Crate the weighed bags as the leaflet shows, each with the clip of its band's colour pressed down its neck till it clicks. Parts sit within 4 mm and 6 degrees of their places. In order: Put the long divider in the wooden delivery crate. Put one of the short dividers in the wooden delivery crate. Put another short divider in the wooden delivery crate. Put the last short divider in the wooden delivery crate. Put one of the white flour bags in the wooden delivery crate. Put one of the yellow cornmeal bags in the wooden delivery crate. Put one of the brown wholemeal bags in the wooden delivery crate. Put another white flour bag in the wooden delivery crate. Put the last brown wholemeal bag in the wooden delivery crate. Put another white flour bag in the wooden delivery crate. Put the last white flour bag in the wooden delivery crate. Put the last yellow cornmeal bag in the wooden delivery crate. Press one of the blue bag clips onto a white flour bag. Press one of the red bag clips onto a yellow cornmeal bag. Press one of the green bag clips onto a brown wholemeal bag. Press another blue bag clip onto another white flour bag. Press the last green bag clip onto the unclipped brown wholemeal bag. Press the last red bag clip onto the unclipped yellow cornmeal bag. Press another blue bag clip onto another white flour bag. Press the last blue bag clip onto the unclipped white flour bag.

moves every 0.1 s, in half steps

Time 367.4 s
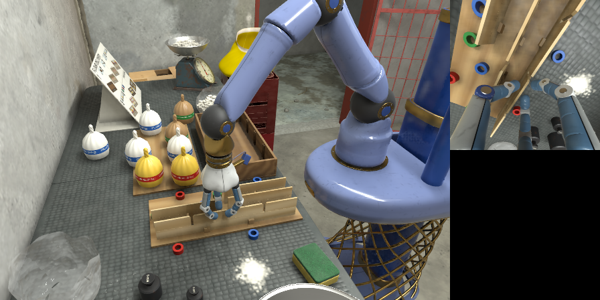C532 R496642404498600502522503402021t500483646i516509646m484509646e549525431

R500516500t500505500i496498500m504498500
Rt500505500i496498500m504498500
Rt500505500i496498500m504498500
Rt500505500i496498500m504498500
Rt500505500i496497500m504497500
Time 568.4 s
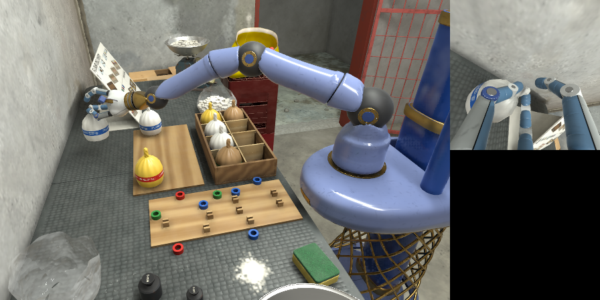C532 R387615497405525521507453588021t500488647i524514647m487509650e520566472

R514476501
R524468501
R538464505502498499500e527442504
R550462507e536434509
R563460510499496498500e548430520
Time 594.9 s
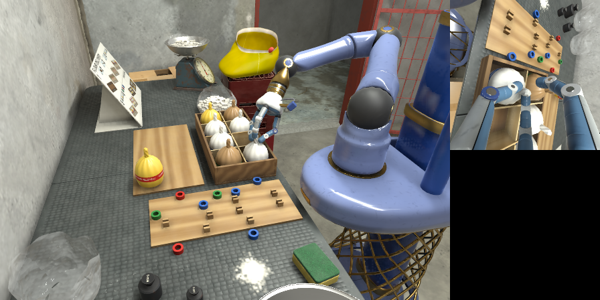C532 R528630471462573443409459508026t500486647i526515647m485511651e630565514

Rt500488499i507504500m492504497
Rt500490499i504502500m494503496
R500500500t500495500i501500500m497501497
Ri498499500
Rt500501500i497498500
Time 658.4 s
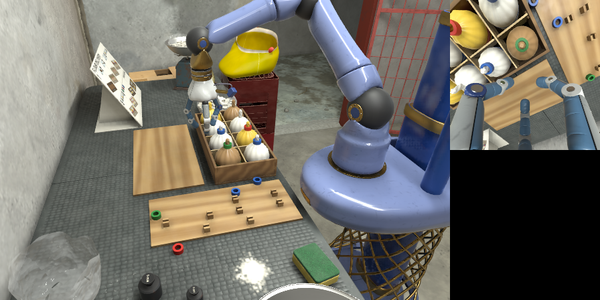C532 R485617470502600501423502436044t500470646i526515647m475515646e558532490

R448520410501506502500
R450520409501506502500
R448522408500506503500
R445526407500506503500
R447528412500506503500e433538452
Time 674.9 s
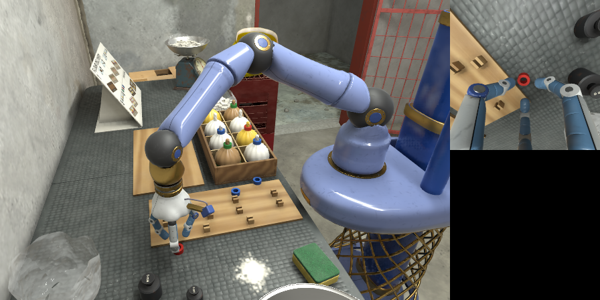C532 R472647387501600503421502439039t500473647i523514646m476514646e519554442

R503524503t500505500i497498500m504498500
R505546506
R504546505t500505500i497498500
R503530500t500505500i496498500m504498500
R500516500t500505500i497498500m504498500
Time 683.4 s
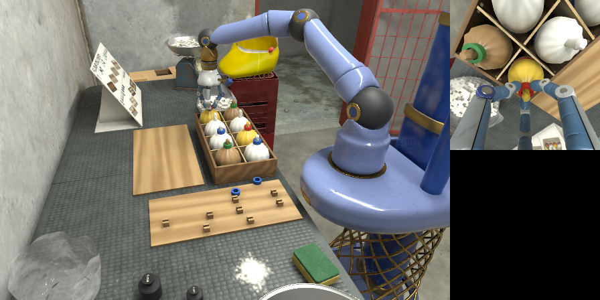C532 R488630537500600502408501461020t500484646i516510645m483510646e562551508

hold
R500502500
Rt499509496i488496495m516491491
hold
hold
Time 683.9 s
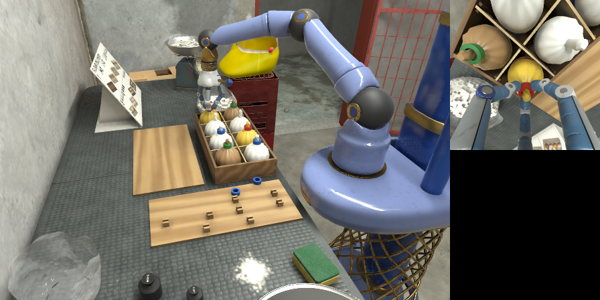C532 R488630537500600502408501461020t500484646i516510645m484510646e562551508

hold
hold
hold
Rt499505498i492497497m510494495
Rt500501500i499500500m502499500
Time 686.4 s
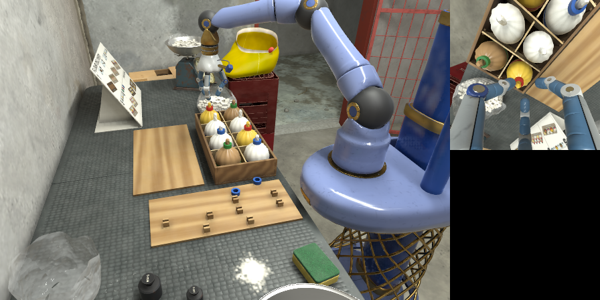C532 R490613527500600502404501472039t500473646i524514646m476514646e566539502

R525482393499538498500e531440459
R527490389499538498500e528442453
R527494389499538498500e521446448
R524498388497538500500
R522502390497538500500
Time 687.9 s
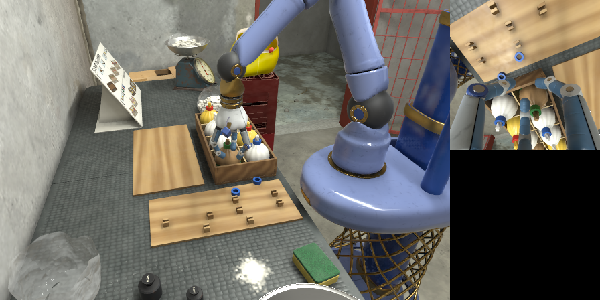C532 R508628442503600500426502567039t500473646i524514646m476514646e566514464

R511578451498516501500
R507574471498510501500
R504558489
R500538497
R500518500
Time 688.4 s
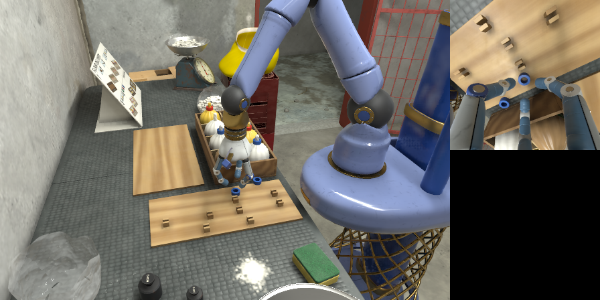C532 R510645435503600499432502573039t500473646i524514646m476513646e553520463

R501504502500500500500
hold
hold
hold
R500500500
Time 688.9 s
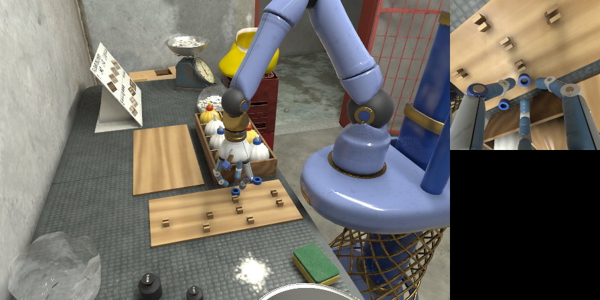C532 R510645435503600499432502573039t500473646i524514646m476513646e553520463

hold
hold
hold
hold
hold
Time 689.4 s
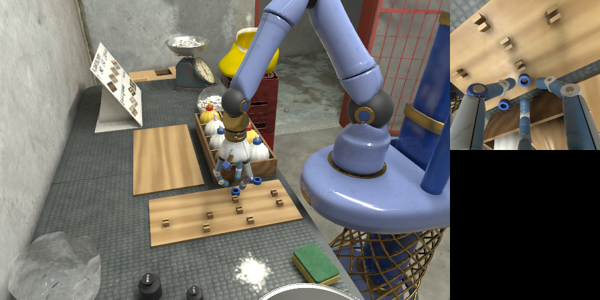C532 R510645435503600499432502573039t500473646i524514646m476513646e553520463

hold
hold
R500504500i501500500
R503522500t500504500i497498500m504498500
R506540500
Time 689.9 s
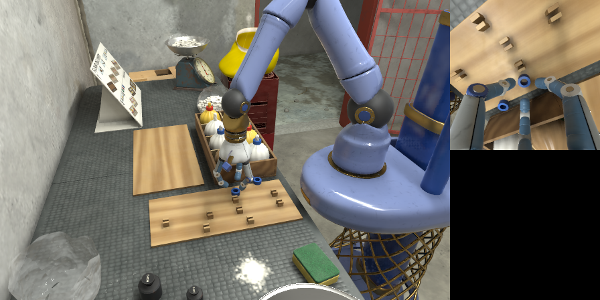C532 R510647435503600499432502573038t500474646i524514646m477513646e551521463

R504540502
R503530500t500504500i497498500m504498500
R500516500i497498500m504498500e488510505
Rt500504500m504498500
R500500500t500504500i497498500m504498500
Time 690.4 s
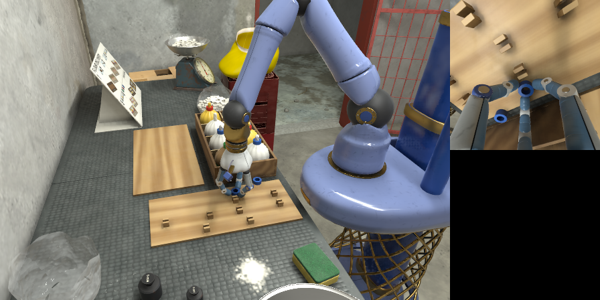C532 R511654435503600499432502573026t500480646i519511646m482510646e547524463

Ri497498500m504498500
Ri497498500m504498500
Rt500503499i496498498m505497498
Rt500507497i490495495m510494495
R500500500t500511494i485492492m514492491
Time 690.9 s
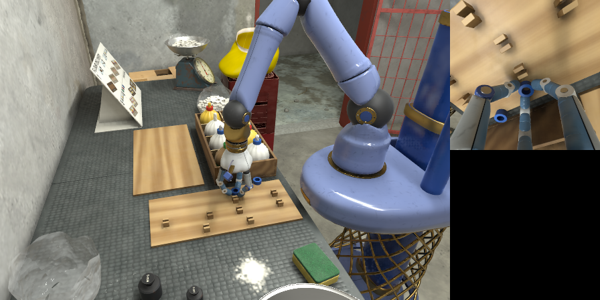C532 R511654435503600500432502573022t500482646i518510646m484509646e547524463

R500490500i486492493m514492492
R499476498t500510495m513493493
R500462500t500507497i489493495m511495495
R498448504t500506498i491495496m508496496
R496428514i490494495m509496495
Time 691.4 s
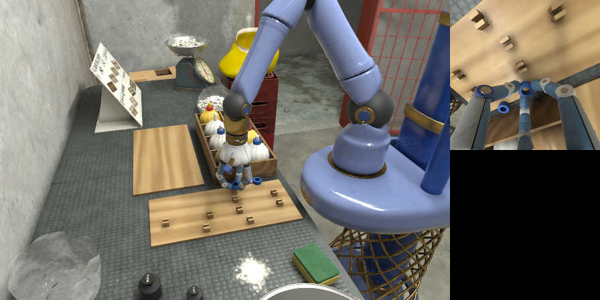C532 R510646435503600500432502573020t500483646i518510646m485508646e553520463

R493416529t500508496i489493494m511495494
R488414552t500509496i487493494m512494494e566472513
R482420572t500510495i486492493m513494494e560480518
R480428588e550488518
R479438593e535494520
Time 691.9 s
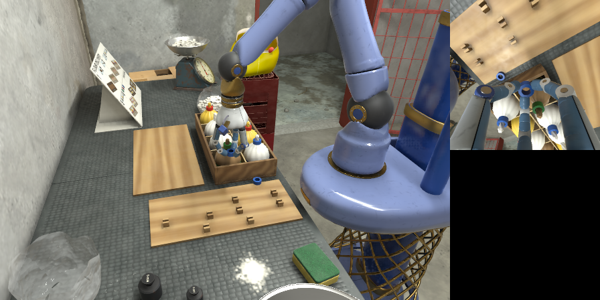C532 R507625450502600499432502573020t500483645i517510646m485508645e569514466

R479448602
R478460605
R477466606
R477470609e499520545
R478480610
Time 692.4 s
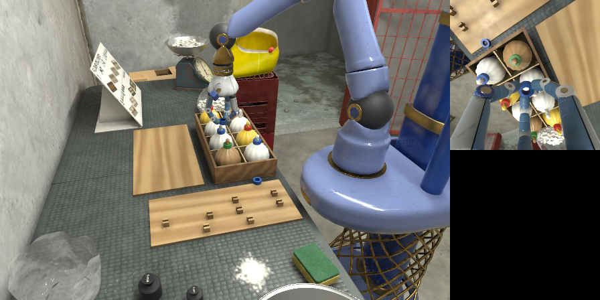C532 R501614477503600499432503573020t500483645i518510646m485508646e572516474

R477490609
R475498607
R476506602
R478520589e479540549
R483530567e481538542
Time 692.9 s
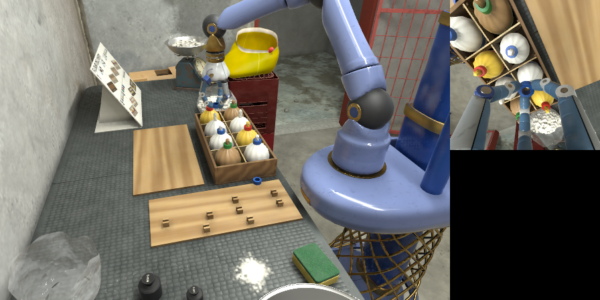C532 R495614504503600499432503573020t500483645i518510646m485508646e567525488

R490536537t500509496m513495494
R496534514501500502500
R500520503
hold
hold
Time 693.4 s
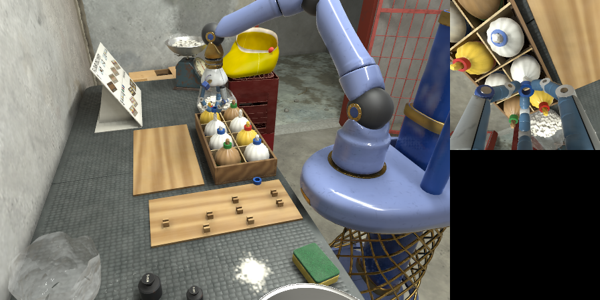C532 R494621510503600499432503573020t500483645i518510646m485508646e565529492

hold
hold
Ri486491493m514496494
hold
hold
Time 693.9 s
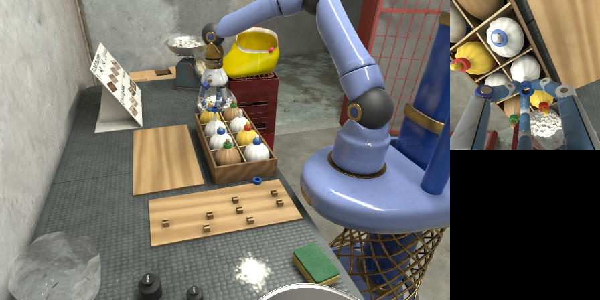C532 R494621510503600499432502573020t500483645i518510646m486509646e566529492

R500504500501500502500
R502508499
R502510499501500502500
R500514500
R500520500
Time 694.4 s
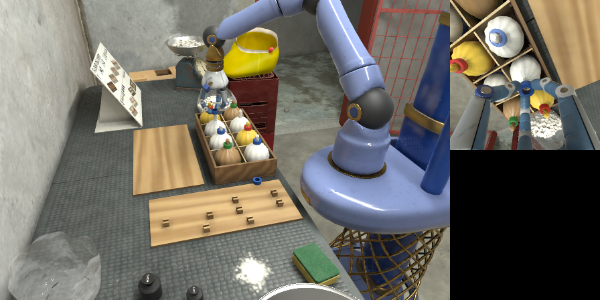C532 R494623510502600500432501573020t500483645i518509646m486509646e565529492

R500524500
R500524500
R501524502i485492492m512495494
R501520502
R500516500
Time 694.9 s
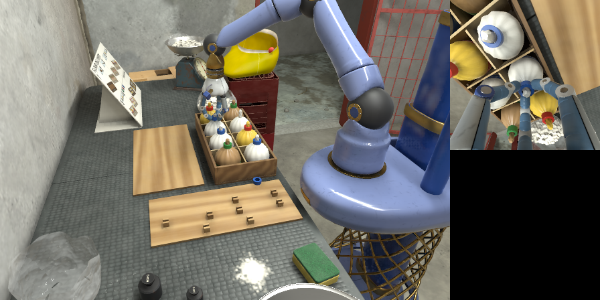C532 R494629510502600500432501573020t500483645i518509646m486509646e564531493

R500512500
R500508500
R500498500
R500492500
R497488500
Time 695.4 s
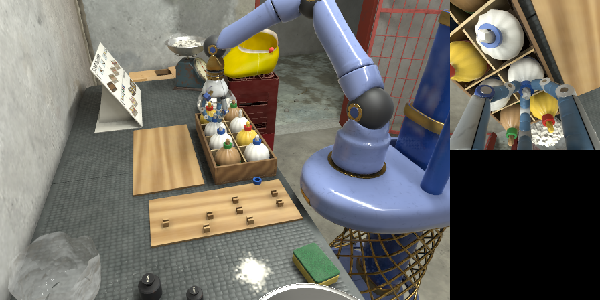C532 R494630510502600500432501573020t500483645i518509646m486508646e564531493

R497484503
R498488501
hold
hold
hold
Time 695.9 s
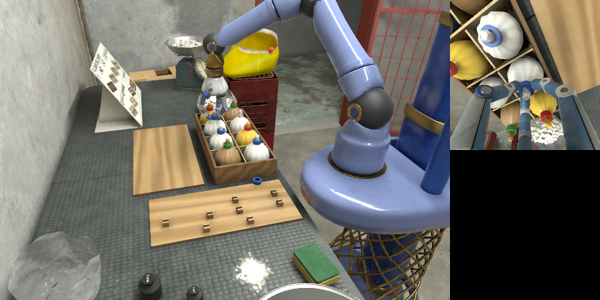C532 R494628510502600500432501573020t500483645i518509646m486508646e564531493

hold
R500498500
hold
hold
R500474500t501509496i484493492e507494499
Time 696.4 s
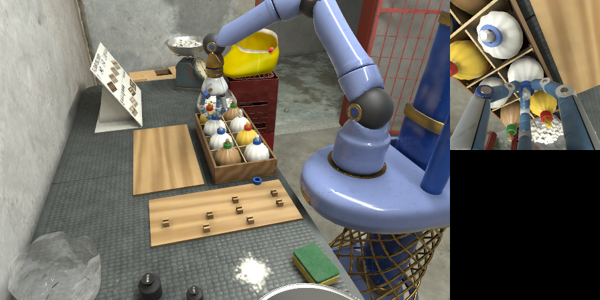C532 R494628510502600500432501573020t500483645i518509646m486508646e564531493

R498448501e512488493
R500438500e512484487
R502448499
R500468500
R500488500
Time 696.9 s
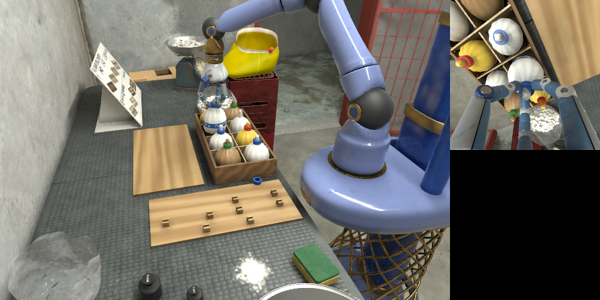C532 R494616510501600500432501573020t500483645i518510646m485508646e567528490

hold
hold
hold
hold
hold
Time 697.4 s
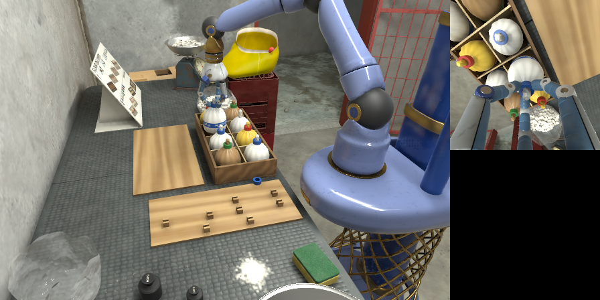C532 R494616510502600500432501573020t500483645i518510646m485508646e567528490

Rt501508497i485491492m513496494
hold
hold
hold
hold
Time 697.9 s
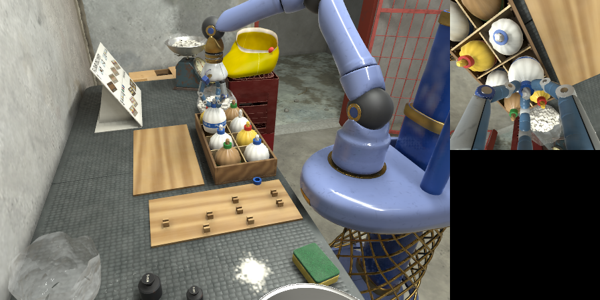C532 R494616510502600500432501573020t500483646i518510646m486508646e567528490

hold
hold
hold
hold
hold
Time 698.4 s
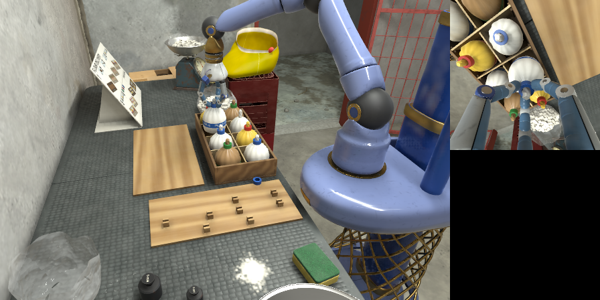C532 R494616510502600500432501573020t500483646i518510646m486508646e567528490

hold
hold
hold
hold
hold
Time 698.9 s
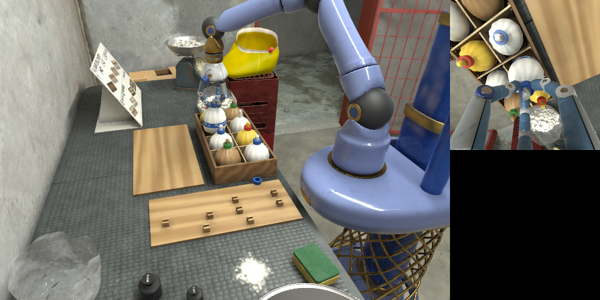C532 R494616510502600500432501573020t500483646i518510646m486508646e567528490

hold
hold
hold
hold
hold
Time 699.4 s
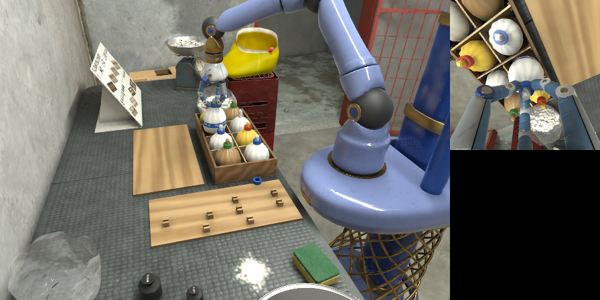C532 R494616510502600500432501573020t500483646i518510646m486508646e567528490

hold
hold
hold
hold
hold
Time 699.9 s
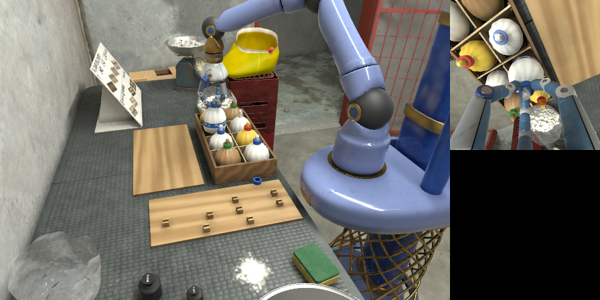C532 R494616510502600500432501573020t500483646i518510646m486508646e567528490

hold
hold
hold
Rt501508496i484492491m512497494
hold
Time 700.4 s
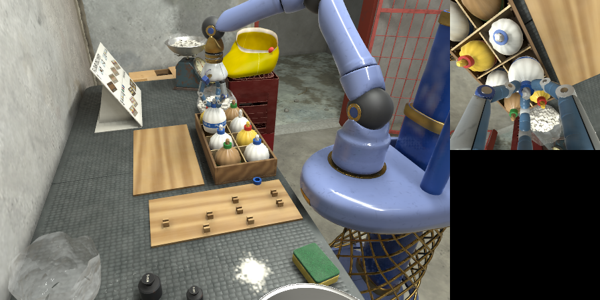C532 R494616510502600500432501573020t500483646i518510646m486508646e567528490

hold
hold
hold
hold
hold
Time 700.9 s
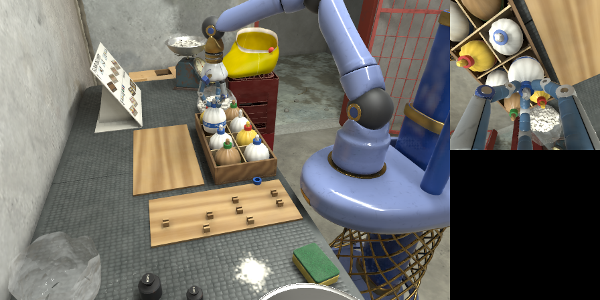C532 R494616510502600500432501573020t500483646i518510646m485509646e567528490

hold
hold
hold
hold
hold
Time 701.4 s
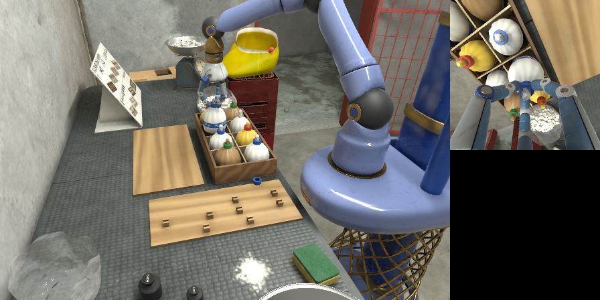C532 R494616510502600500432501573020t500483646i518510646m485509646e567528490

hold
hold
hold
hold
hold
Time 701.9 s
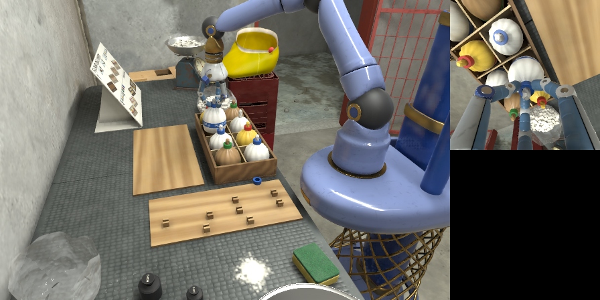C532 R494616510502600500432501573020t500483646i518510646m485509646e567528490

hold
hold
hold
R503506500
R506514500
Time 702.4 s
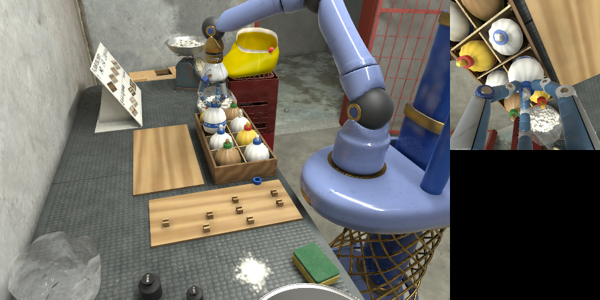C532 R494617510502600500432501573020t500483646i517510646m485509646e567528491

R506526500
R503536500
R498542501
R498542501
R500534500
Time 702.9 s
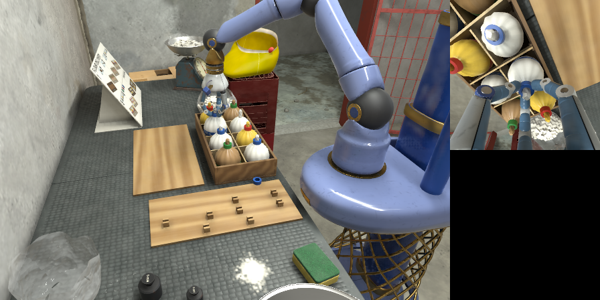C532 R494626510502600500432501573020t500483646i517510646m485509646e565531493

R502524499
R502514499
R500508500
hold
Rt501507497i485492493m512497495
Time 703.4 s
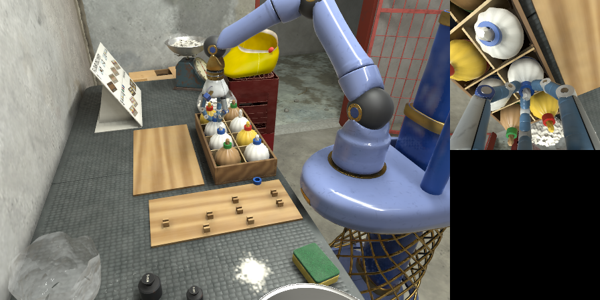C532 R494630510502600500432501573020t500484645i517510645m485509646e564532494

Rt501507497
Rt501507497
Rt501507497i484491492
Rt501507497
Rt501507497
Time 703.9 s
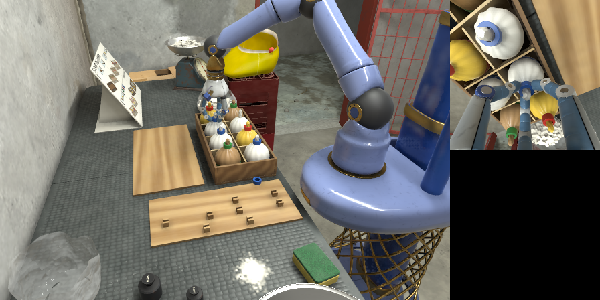C532 R494630510502600500432501573020t500484645i517510646m485509646e564532494

Rt501507497i485492492
Rt501507497
Rt501507497
hold
hold
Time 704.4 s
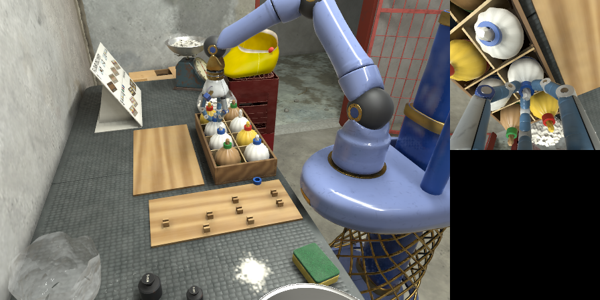C532 R494630510502600500432501573020t500484645i517510646m485509646e564532494

hold
hold
hold
hold
hold
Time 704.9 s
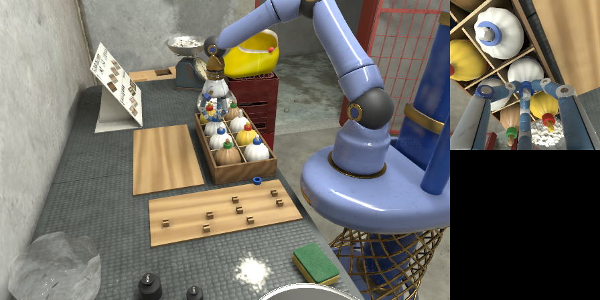C532 R494630510502600500432501573020t500484645i517510646m485509646e564532494

hold
hold
hold
hold
hold
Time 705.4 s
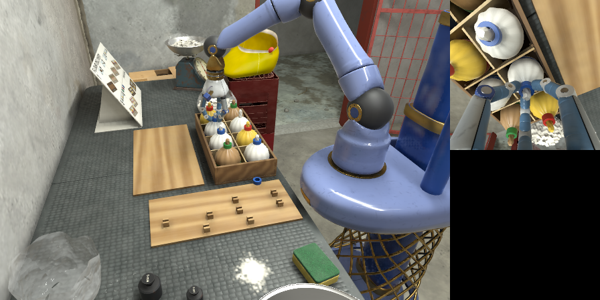C532 R494630510502600500432501573020t500484645i517510646m485509646e564532494

hold
hold
hold
hold
hold
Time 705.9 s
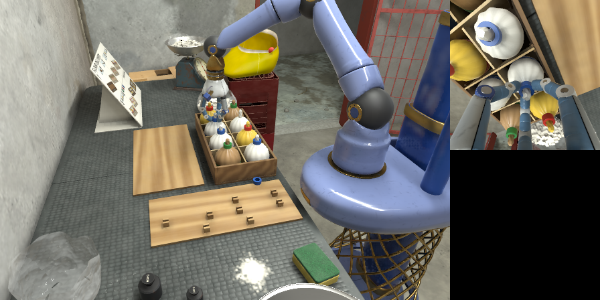C532 R494630510502600500432501573020t500484645i517510646m485509646e564532494

hold
hold
hold
hold
hold
